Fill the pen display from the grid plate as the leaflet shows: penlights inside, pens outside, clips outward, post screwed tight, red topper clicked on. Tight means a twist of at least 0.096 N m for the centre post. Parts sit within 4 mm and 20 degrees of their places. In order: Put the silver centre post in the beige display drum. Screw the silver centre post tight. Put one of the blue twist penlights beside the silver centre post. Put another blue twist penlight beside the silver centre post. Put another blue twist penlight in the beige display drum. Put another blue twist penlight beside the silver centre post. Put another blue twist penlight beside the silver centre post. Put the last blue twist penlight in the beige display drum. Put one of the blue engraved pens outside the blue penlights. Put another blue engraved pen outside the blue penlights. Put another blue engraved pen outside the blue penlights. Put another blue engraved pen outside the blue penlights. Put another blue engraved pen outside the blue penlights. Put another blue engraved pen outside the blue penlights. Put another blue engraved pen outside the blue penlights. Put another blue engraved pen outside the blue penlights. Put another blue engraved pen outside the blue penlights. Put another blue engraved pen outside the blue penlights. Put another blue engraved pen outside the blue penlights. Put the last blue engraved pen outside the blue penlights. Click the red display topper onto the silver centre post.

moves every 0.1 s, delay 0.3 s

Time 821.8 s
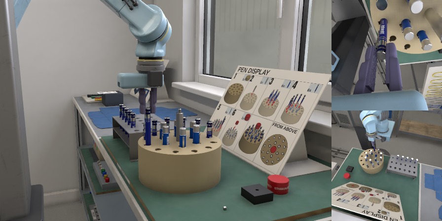C511 R489540439499600499593502537014e423442445

R500506500
R500505500
R500505500
R500506500
R500506500
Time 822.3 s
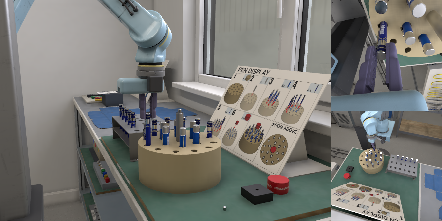C511 R489543439499600500593502537014e425444447

R500505500
R500505500
R500506500
R500506500
R500505500
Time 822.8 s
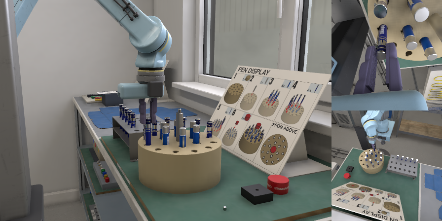C511 R489546439499600500593501537014e426445448

R501505500
R501506500
R500506501
R500505501
R500503500
